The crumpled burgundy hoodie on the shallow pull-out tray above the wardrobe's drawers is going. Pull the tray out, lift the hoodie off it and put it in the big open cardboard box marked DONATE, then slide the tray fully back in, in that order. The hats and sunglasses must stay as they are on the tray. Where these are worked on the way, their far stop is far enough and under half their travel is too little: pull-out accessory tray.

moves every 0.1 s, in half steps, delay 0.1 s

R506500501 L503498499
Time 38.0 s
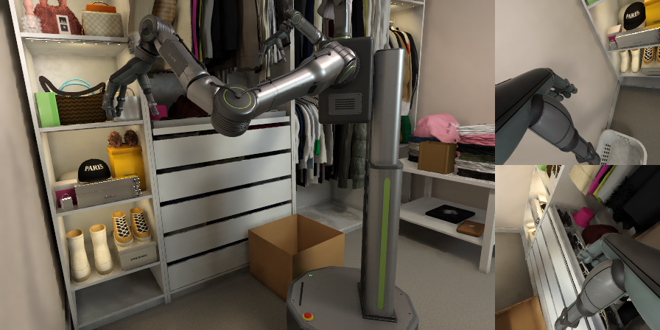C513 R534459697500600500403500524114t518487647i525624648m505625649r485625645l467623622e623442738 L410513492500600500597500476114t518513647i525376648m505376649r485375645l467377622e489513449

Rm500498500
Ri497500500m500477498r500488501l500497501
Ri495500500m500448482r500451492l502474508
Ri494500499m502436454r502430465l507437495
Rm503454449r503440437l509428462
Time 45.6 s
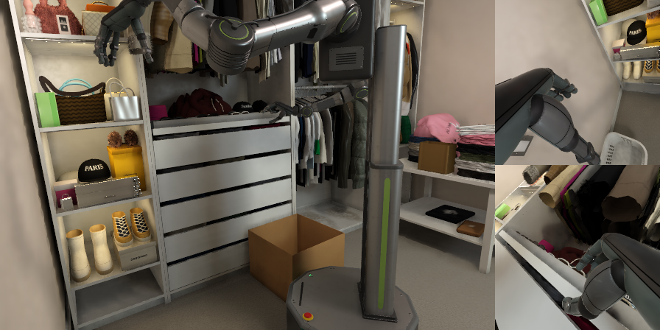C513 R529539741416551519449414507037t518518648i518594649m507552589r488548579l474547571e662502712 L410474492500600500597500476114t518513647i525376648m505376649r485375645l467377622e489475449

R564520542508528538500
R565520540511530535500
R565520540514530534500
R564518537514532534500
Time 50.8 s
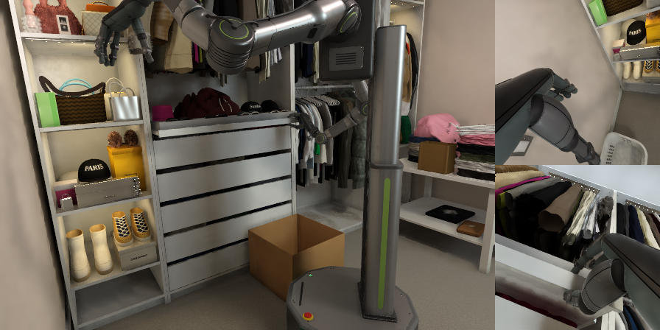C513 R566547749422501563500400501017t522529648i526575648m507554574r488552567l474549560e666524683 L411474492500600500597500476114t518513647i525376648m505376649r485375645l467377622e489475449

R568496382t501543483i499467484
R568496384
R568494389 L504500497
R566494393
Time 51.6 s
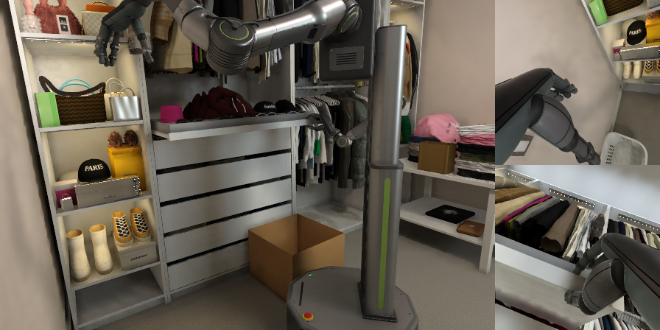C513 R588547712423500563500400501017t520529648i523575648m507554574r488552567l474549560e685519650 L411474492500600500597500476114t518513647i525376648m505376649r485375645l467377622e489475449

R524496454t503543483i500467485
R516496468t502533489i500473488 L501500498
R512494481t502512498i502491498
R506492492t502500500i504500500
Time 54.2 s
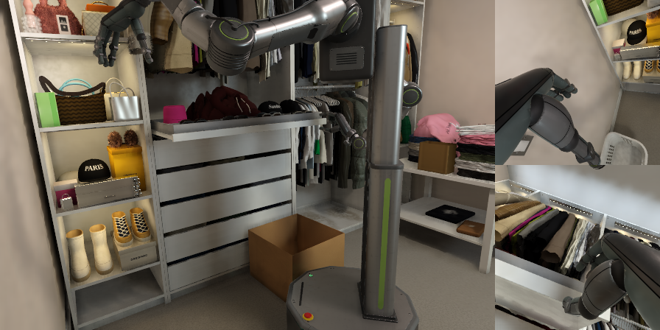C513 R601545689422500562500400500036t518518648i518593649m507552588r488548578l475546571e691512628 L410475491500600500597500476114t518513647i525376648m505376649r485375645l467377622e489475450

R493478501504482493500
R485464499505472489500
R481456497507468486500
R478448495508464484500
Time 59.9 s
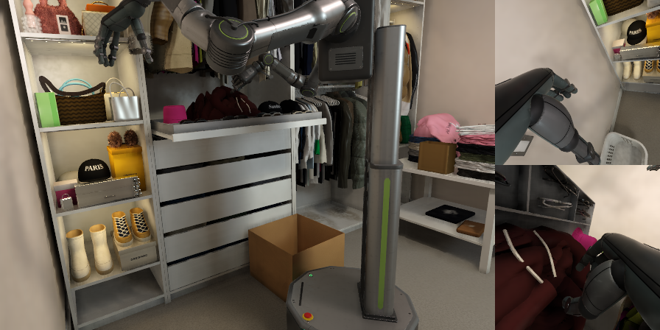C513 R480497710435559548454520413036t518518648i518593649m507552588r488548578l475546571e594496734 L410475492500600500597500476114t518513647i525376648m505376649r485375645l467377622e490475449

R479520519
R480518517
R482514513
R489508508
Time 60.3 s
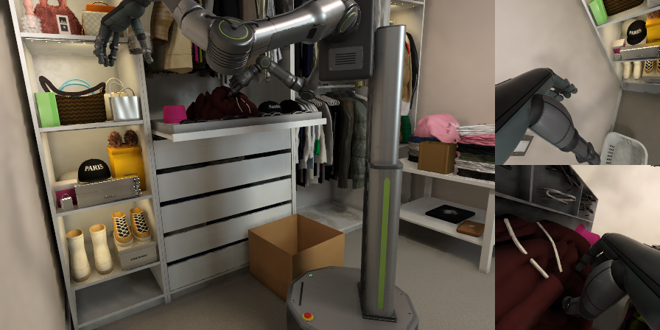C513 R476501714434559548454520413036t518518648i518593649m507552588r488548578l475546571e592499732 L410475492500600500597500476114t518513647i525376648m505376649r485375645l467377622e490475449

hold
hold
R504500500t500501500i500498500
Rt500505500i500495500
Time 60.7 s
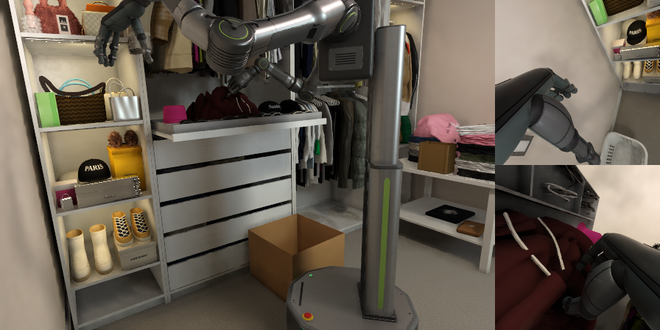C513 R474502715434558548454520413036t518518648i518593649m507552588r488548578l475546571e590501731 L410475491500600500597500476114t518513647i525376648m505376649r485375645l467377622e490475449

hold
R502498501i500495500
Rt500504500i500495500
Ri500495500
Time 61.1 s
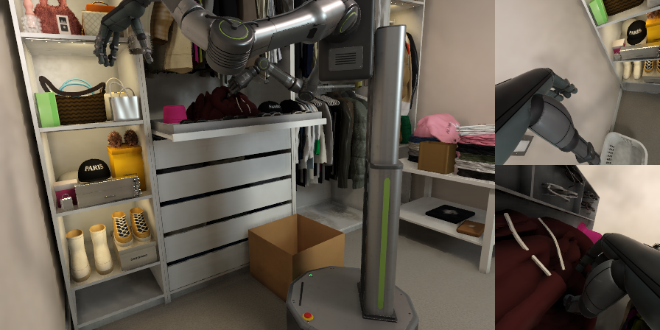C513 R474502715434558548454520413029t518522648i518587649m507552588r488548578l475546571e591501731 L410475491500600500597500476114t518513647i525376648m505376649r485375645l467377622e490475449

Rt500503500i500495500
Rt500504500i500495500
Rt501506500i501493499
Rt502522495i503477493m500500497r500500497l500500498
Rt504537488i506463486m500500496l500500497
Rt504541485i506459483r500500496l501500497
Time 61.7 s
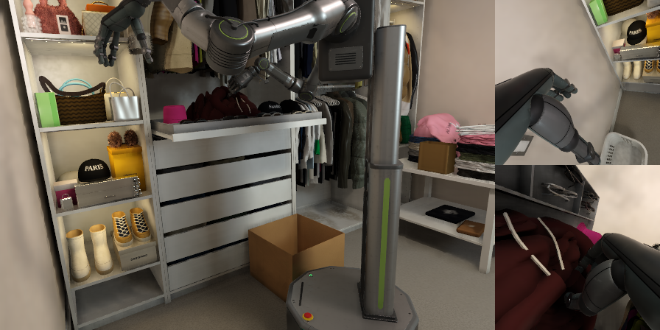C513 R474502715434558548454520413023t518526648i519583649m508552586r488548577l475547570e590501731 L410475491500600500597500476114t518513647i525376648m505376649r485375645l467377622e490475449

Rt503542484i505458482m500500496r500500497l501501497
Rm500500496r500500497l501501497
Rt503541485i505459482m500500496r500500497l501501497
Rm500500496r500500497l500500497
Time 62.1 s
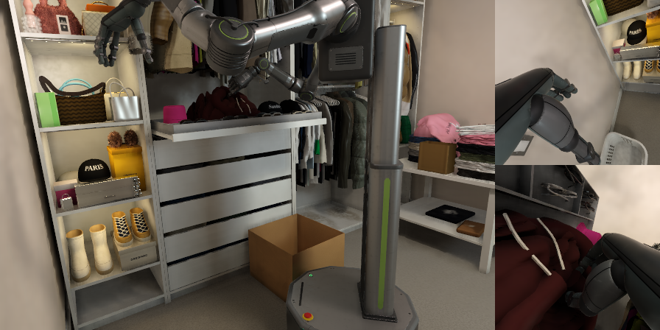C513 R474502715434558548454519413021t517528647i517582649m508552581r489548573l475547566e591501731 L410475491500600500597500476114t518513647i525376648m505376649r485375645l467377622e490475449

Rt504533489i506465487m500500496r500501497l500500497
Rt504526493i505472491r499501497
R503498499t503518496i504480495m500500497r499501497l500501497
R504490497t502517496i503481495m500501497r499501497
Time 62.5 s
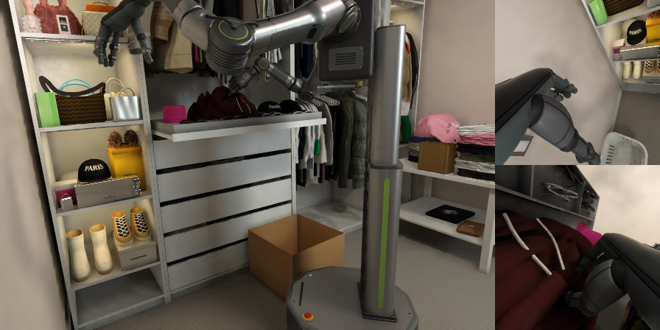C513 R474502715435558548454520413020t517528647i517581649m508552577r488549569l475548563e590501731 L410475491500600500597500476114t518513647i525376648m505376649r485375645l467377622e490475449

R505480494497500501500
R509468491495500502500m500502499r500502499l500501499
R510456485495498502500t502522494i503477493
R513446480493498501500t502527492i504473491r500502499l500501500
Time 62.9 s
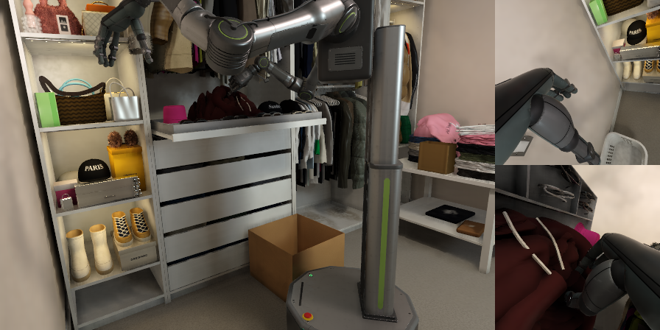C513 R474499714434559547454518413021t518528648i518581649m508553574r488550567l474549560e590499732 L410475492500600500597500476114t518513647i525376648m505376649r485375645l467377622e490475449

R514436473492498503500t502531490i505470489
R516428470494496504500t502535489i506466487 L504498497
R516424465495494504500t502538486i506462484
R519420463495494504500t501539485i503460482
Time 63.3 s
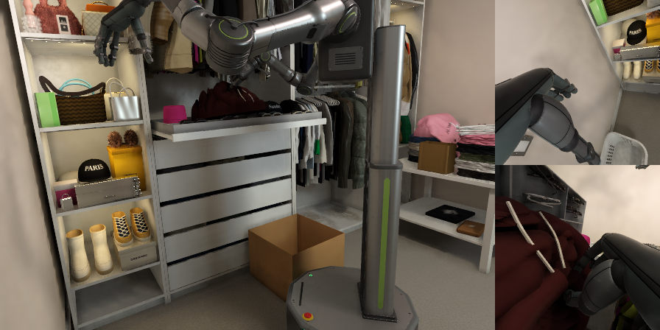C513 R476489710433560543455514412020t522529648i526580649m508554574r488551566l474550560e589492736 L410474492500600500597500476114t518513647i525376648m505376649r485375645l467377622e490475449

R521418459495492504500
R527418456495494502500t509539485
R530422450496494500500
R532426447496492500500
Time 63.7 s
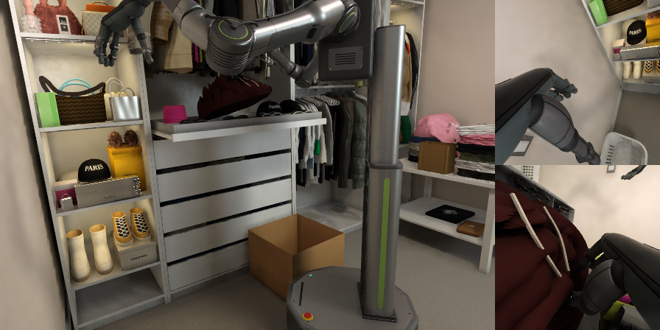C513 R479476702431561539459511410019t518530648i520579649m508554574r488551566l474550560e588481740 L410474492500600500597500476114t518513647i525376648m505376649r485375645l467377622e490475449

R527432444496488500500
R522442444497486501500
R517450446497484501500
R514458451499484502500
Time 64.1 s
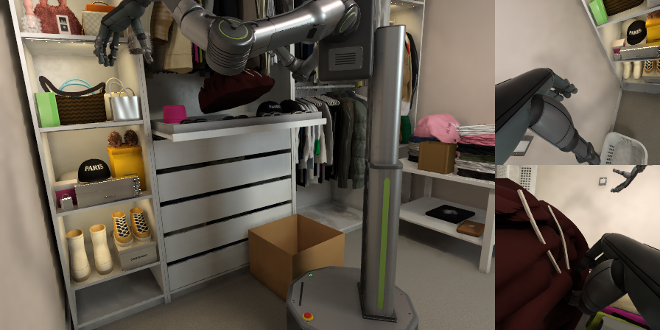C513 R483465693429562533465509407018t520530647i520578649m508554574r488551566l474550560e584473742 L410474492500600500597500476114t518513647i525376648m505376649r485375645l467377622e490475449

R511462456500484504500
R510470463500486504500
R509476469
R507482481499494502500
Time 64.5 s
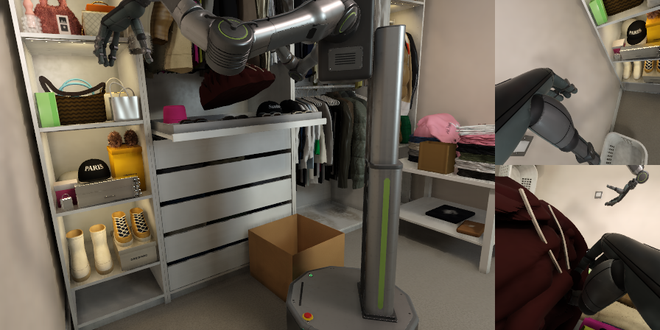C513 R484459685425561526473508404017t520531647i520578648m508554574r488551566l474550560e579470742 L410475492500600500597500476114t518513647i525376648m505376649r485375645l467377622e490475449

hold
R505494498
hold
Ri504464484
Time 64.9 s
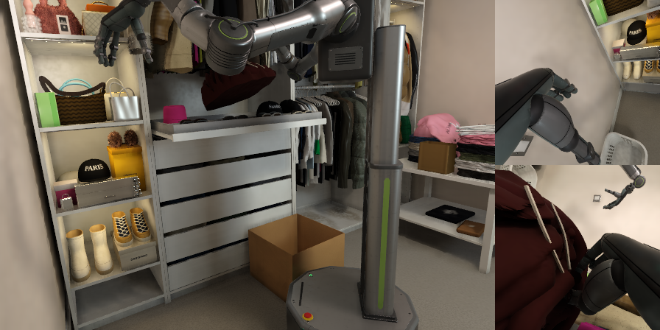C513 R484458683425561524475508403016t520531647i520577648m508554574r488551566l474550560e578470742 L410474492500600500597500476114t518513647i525376648m505376649r485375645l467377622e490475449

hold
hold
hold
R505494498
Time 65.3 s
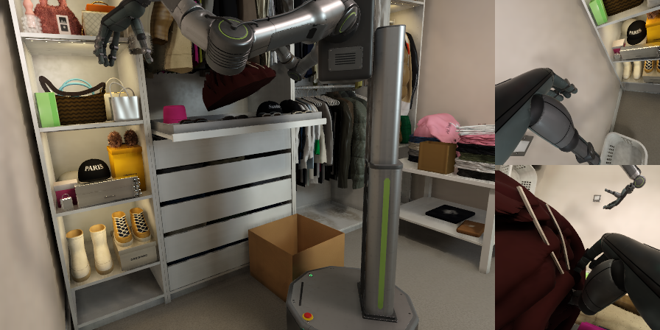C513 R484458683425561524475508403016t520532647i522577649m508554574r488551566l474550560e578470742 L410474492500600500597500476114t518513647i525376648m505376649r485375645l467377622e490475449

hold
hold
R505492487500496500500
R506490476500492500500
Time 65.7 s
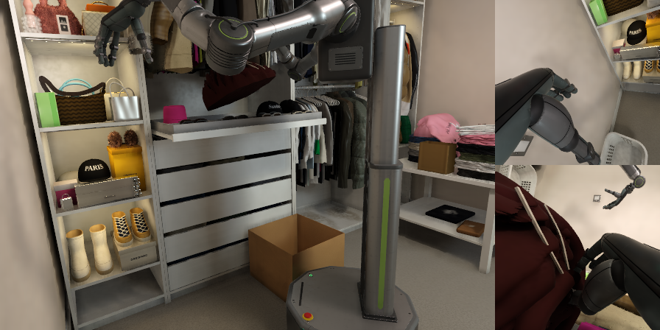C513 R484458683424561524475508403015t520532647i522576649m508554574r488551566l474550560e578469742 L410474492500600500597500476114t518513647i525376648m505376649r485375645l467377622e490475449

R505488464501486498500
R507486456503482499500
R505484446501476498500
R506482440499474497500
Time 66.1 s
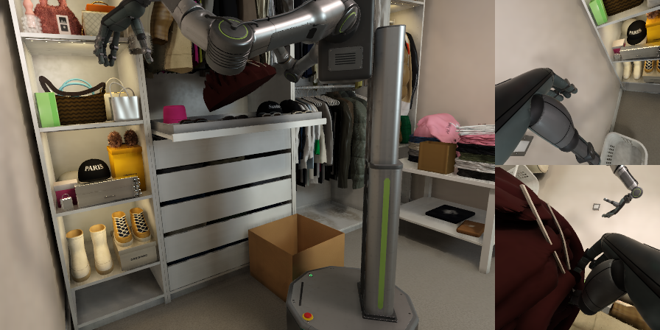C513 R485457677423561518483509402015t520532647i522576648m508554574r488551566l474550560e572471740 L410474492500600500597500476114t518513647i525376648m505376649r485375645l467377622e490475449

R503480432497470496500
R502480427496468495500
R498480425496464495500
R495482427498462495500
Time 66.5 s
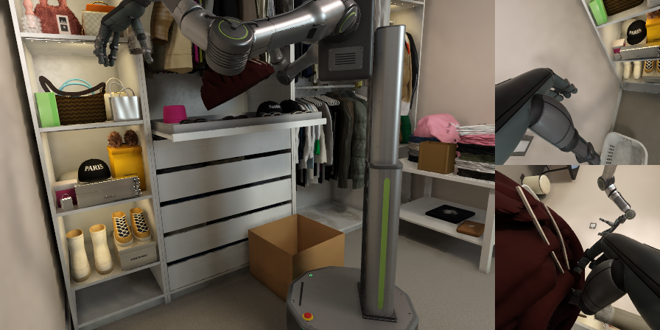C513 R484455664423563503502507400015t520532647i522576648m508554574r488551566l474550560e560475734 L410474492500600500597500476114t518513647i525376648m505376649r485375645l467377622e490475449

R491486435501460498500
R485490441504460500500
R478494446505460503500
R470496444503460504500
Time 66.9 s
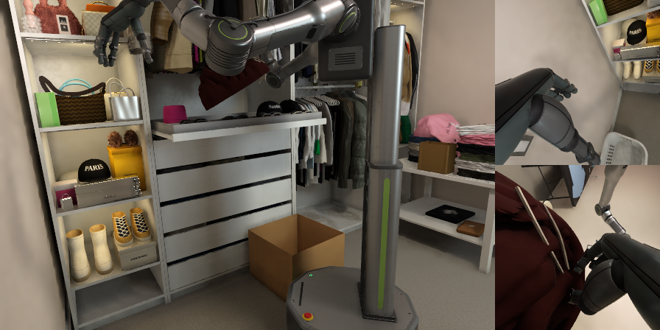C513 R482453652425565485526508404015t520532647i522576648m508554574r488551566l474550560e544479724 L410475492500600500597500476114t518513647i525376648m505376649r485375645l467377622e490475449

R458498433501462503500t504536485
R446498421497466501500
R437496412496472500500
R433496407494478499500
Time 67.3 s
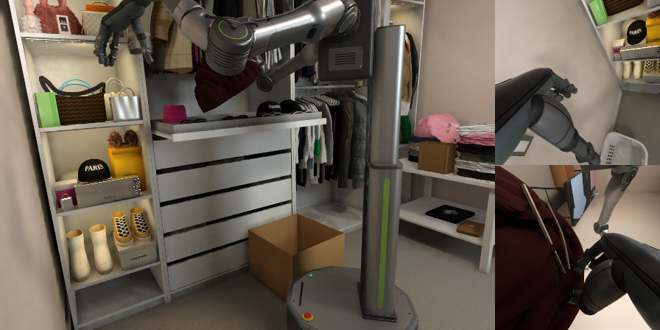C513 R473453640430564469547508412014t521533647i522576648m508554574r488551566l474550560e528484707 L410474492500600500597500476114t518513647i525376648m505376649r485375645l467377622e490475449

R432496404496482498500
R432498404498486499500
R433500407501486503500
R431506411503486504500
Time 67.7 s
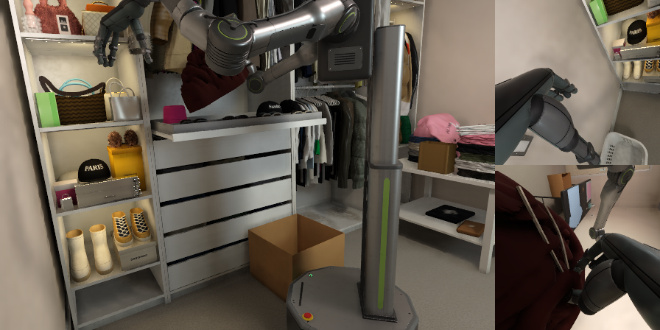C513 R460454622435564459557506418014t521533647i522576648m508554574r488551566l474550560e514487685 L410475491500600500597500476114t518513647i525376648m505376649r485375645l467377622e490475448

R431510411504486505500
R434514410505488503500
R440518406506488501500t503534487i503463483
R447520405506488501500
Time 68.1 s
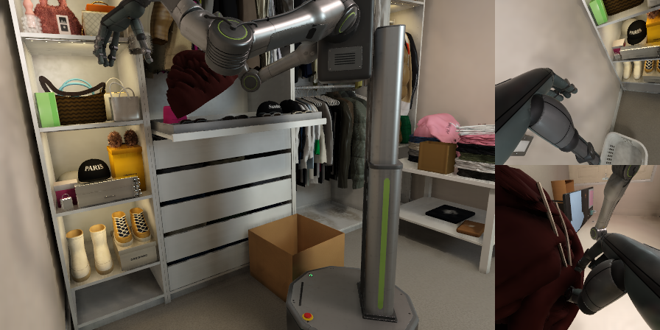C513 R447457605438564455564508423013t523535646i521578649m508554574r488551566l474550560e505485664 L410475491500600500597500476114t518513647i525376648m505376649r485375645l467377622e490475449

R453524404506486501500
R458526402504484500500
R462530399504482502500t499538484i507458480
R467534398504480502500
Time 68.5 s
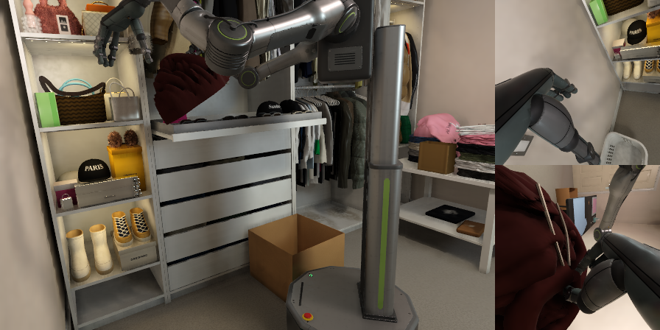C513 R438462587443566452571510430013t524534647i519577649m508554574r488551566l474550560e501482646 L410475491500600500597500476114t518513647i525376648m505376649r485375645l467377622e490475449

R474538397504480502500
R481540398502480501500
R486540396501480503500
R490542398499480502500t499539484
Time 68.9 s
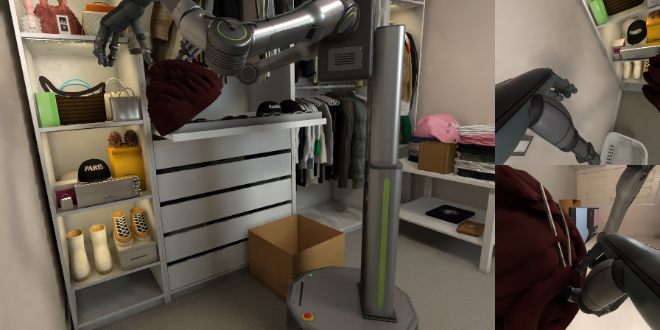C513 R433470567449567446579512440013t524535647i518576649m508554574r488551566l474550560e500478631 L410475491500600500597500476114t518513647i525376648m505376649r485375645l467377622e490475449

R494544398499482502500
R498546398497484501500
R503546403497486501500
R506546409497488501500
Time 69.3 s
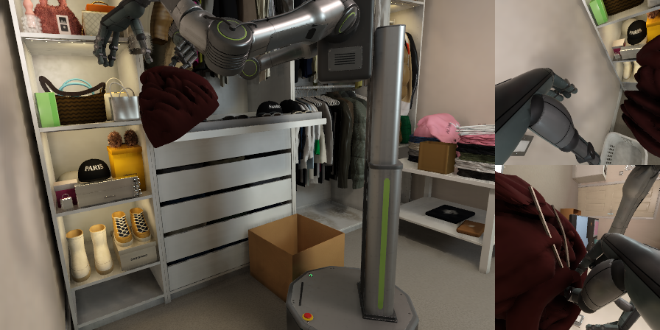C513 R431479548456567440586511450013t522535647i518576649m508554574r488551566l474550560e500473618 L410475491500600500597500476114t518513647i525376648m505376649r485375645l467377622e490475449

R509540417497490501500
R511536427496492500500t499539483i508458480
R511530438495496502500
R510526449495498502500
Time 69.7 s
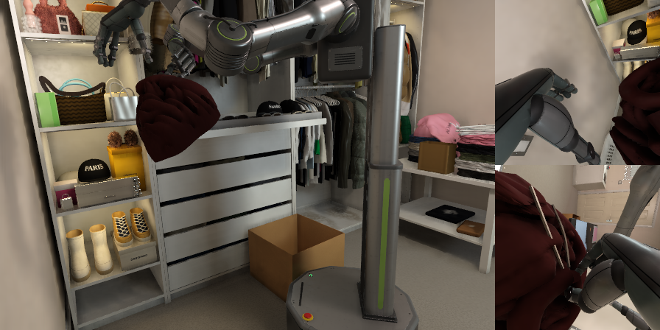C513 R432488532461566436589510456013t521535647i518577649m508554574r488551566l474550560e501468608 L410475491500600500597500476114t518513647i525376648m505376649r485375645l467377622e489475449

R510520463495498502500
R510514471
R509506487
R509498496
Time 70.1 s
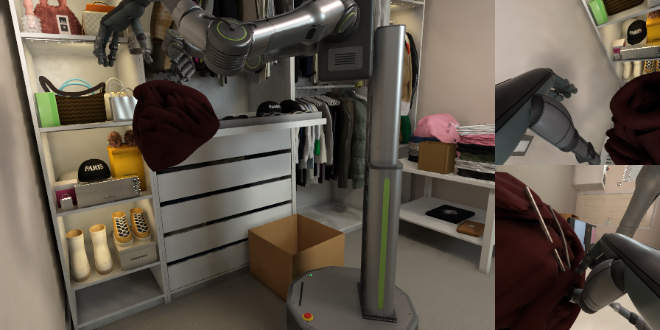C513 R433492524462565434590510457013t519535647i518577649m508554574r488551566l474550560e502465603 L410475491500600500597500476114t518513647i525376648m505376649r485375645l467377622e489475449

hold
hold
hold
hold
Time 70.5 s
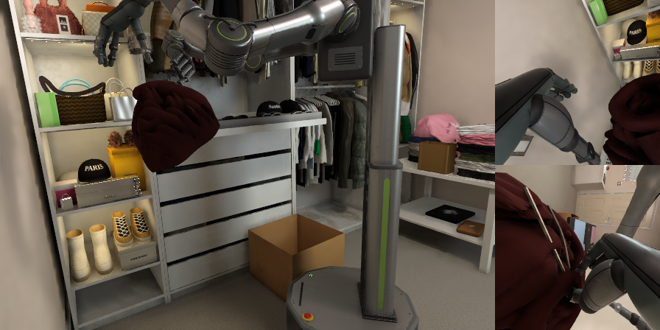C513 R433492523462564434590510457013t519535647i518577649m508554574r488551566l474550560e503465603 L410475491500600500597500476114t518513647i525376648m505376649r485375645l467377622e489475449

hold
hold
R512492508
hold
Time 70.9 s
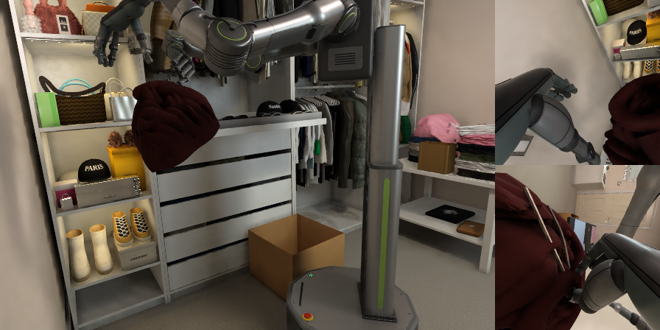C513 R433492523461564434590510457013t519535647i518577649m508554574r488551566l474550560e503465603 L410475491500600500597500476114t518513647i525376648m505376649r485375645l467377622e489475449

R512492508
hold
hold
hold
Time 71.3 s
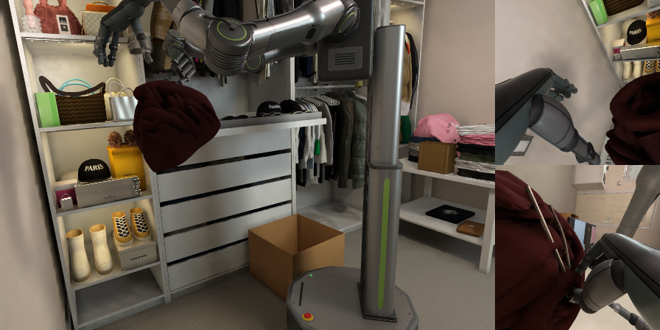C513 R433492524461564434590510457012t519535647i518577649m508554574r488551566l474550560e503467603 L410475491500600500597500476114t518513647i525376648m505376649r485375645l467377622e489475449

R509496505 L504498502
R509500505 L504502502
R509506505e496498500 L505508503e497516505
R509514505t501538484i508457479e496506500 L505516503e497524505
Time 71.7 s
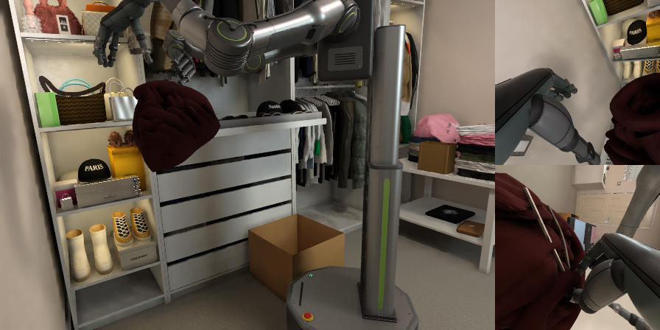C513 R433493524461564434590510457012t519535647i518577649m508554574r488551566l474550560e503467603 L410475491500600500597500476114t518513647i525376648m505376649r485375645l467377622e489475449

R509524505e496516500 L505526503e495534504
R507530504e496520500 L504532502e497540505
R507538504e496528500 L504540502e497548505
R507544504e496534500 L504548502e497554505
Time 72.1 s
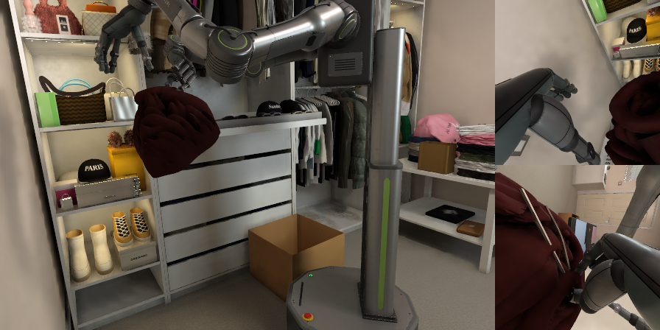C513 R433498524461564434590510457013t517535647i519577649m508554574r488551566l474550560e503472603 L410481491500600500597500476114t518513647i525376648m505376649r485375645l467377622e489480449

R507552504e496540500 L504554502e497558505
R509558505e498544499 L505560503e500564504
R509556505e498542499 L505558503e500562504
R507552504e498540499 L505556503e500560504
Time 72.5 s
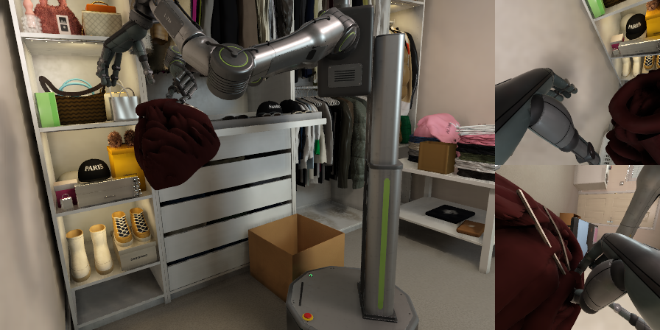C513 R433508524461564434590510457013t516535647i519576649m508554574r488551566l474550560e503481603 L410491491500600500597500476114t518513647i525376648m505376649r485375645l467377622e490489449

R507546504499500502500t505539484e496536500 L504550502e497556505
R507546504e496536500 L505548503e497556505
R507546504e496536500 L504546502e497554505
R509548505e496536500 L505548503e497556505
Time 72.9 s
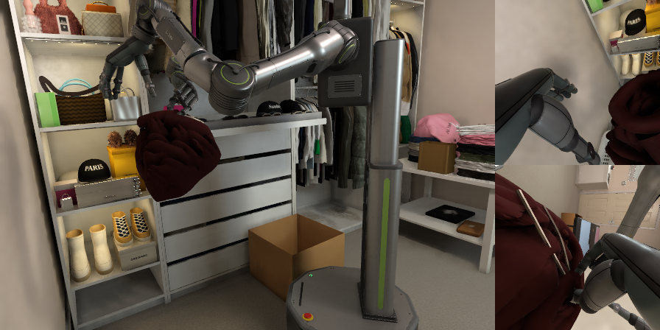C513 R433518524461564434590510457013t517535647i519576649m508554574r488551566l474550560e503491603 L410500491500600500597500476114t518513647i525376648m505376649r485375645l467377622e490499449

R509544505e496534500 L504548502e497554505
R509538505e496530500 L504542502e497550505
R507536504e496528500 L504540502e497548505
R507538504e496528500 L505540503e497548505
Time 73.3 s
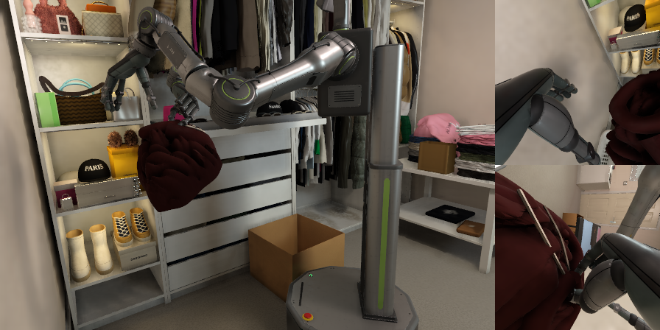C513 R433526524461564434590510457013t517535647i519576649m508554574r488551566l474550560e503499603 L410509491500600500597500476114t518513647i525376648m505376649r485375645l467377622e490508449

R507538504e496528500 L506540501e497548505
R507538504e496530500 L504542502e497548505
R507540504e496530500 L504542502e497550505
R507542504e496532500 L504544502e497552505
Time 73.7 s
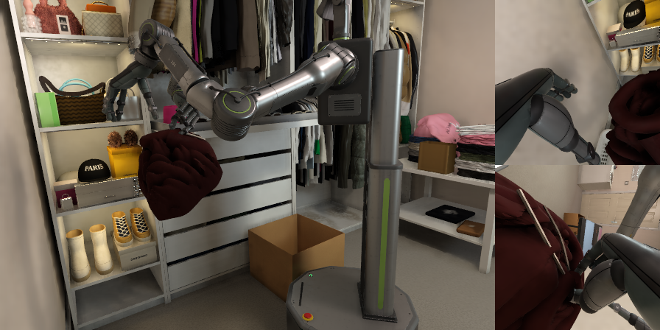C513 R433534524461564434590510457013t517535647i519576649m508554574r488551566l474550560e503507603 L410517491500600500597500476114t518513647i525376648m505376649r485375645l467377622e490515449

R507544504e496534500 L504546502e497552505
R507540504e496532500 L504542502e497550505
R507540504e496530500 L504542502e497550505
R507540504e496532500 L505542503e497550505
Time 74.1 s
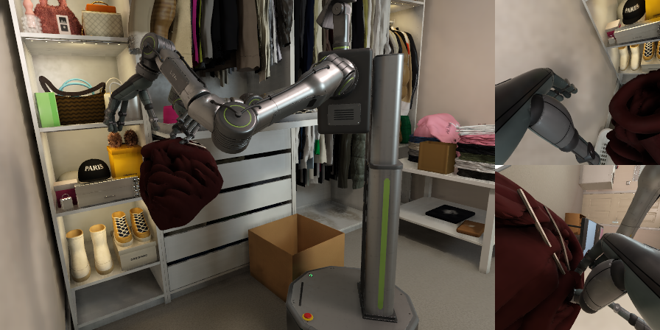C513 R433543524461564434590510457013t517535647i519576649m508554574r488551566l474550560e503515603 L410525491500600500597500476114t518513647i525376648m505376649r485375645l467377622e490524449

R507542504t506539484e496534500 L505544503e497552505
R507542504e496534500 L504544502e497552505
R507542504e496534500 L504544502e497552505
R507542504e496534500 L504544502e497552505
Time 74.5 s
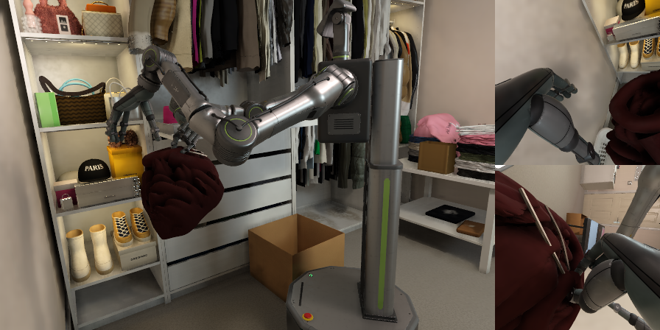C513 R433551524461564434590510457013t518535647i519576649m508554574r488551566l474550560e503523603 L410534491500600500597500476114t518513647i525376648m505376649r485375645l467377622e490532449

R507542504e496534500 L504544502e497552505
R507542504e496534500 L504544502e497552505
R507540504e496532500 L504542502e497550505
R507540504e496532500 L504542502e498550504
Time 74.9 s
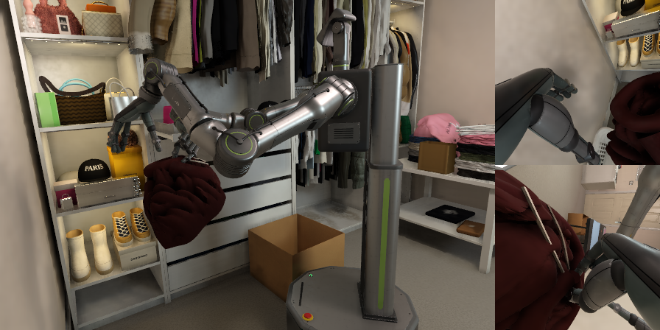C513 R433559524461564434590510457013t519535647i519576649m508554574r488551566l474550560e503532603 L410542491500600500597500476114t518513647i525376648m505376649r485375645l467377622e490540449

R507542504e496532498 L504544502e498550504
R507538504e496530500 L504540502e498548504
R508538502e496530498 L504542502e498548504
R508536502e496528500 L504538502e498546504
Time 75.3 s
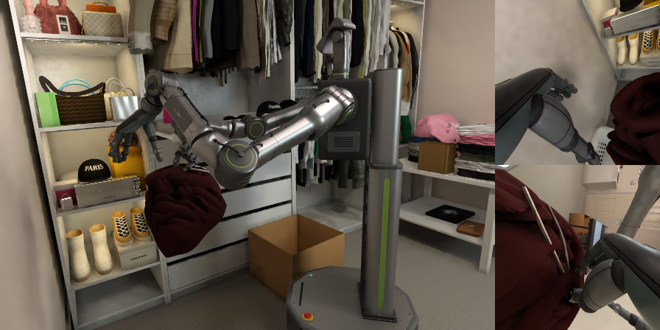C513 R433567524461564434590510457012t519535647i519576649m508554574r488551566l474550560e503540603 L410550491500600500597500476114t518513647i525376648m505376649r485375645l467377622e490548449

R507536504e496528500 L504538502e498546504
R505534503e496528500 L504536502e495544504
R505536503e496530500 L504540502e495548504
R505540503e496534500 L504542502e497550505
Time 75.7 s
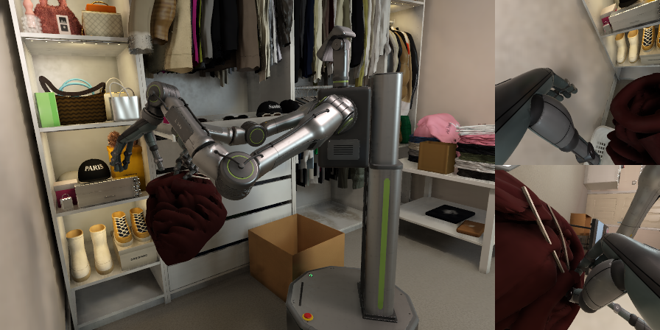C513 R433575524461564434590510457012t519535647i519576649m508554574r488551566l474550560e503547603 L410557491500600500597500476114t518513647i525376648m505376649r485375645l467377622e490556449

R507544504e496536500 L504544502e498552504
R507542504e496536500 L504544502e498550504
R507540504e496534500 L504542502e498550504
R507538504e496532500 L504540502e498550504
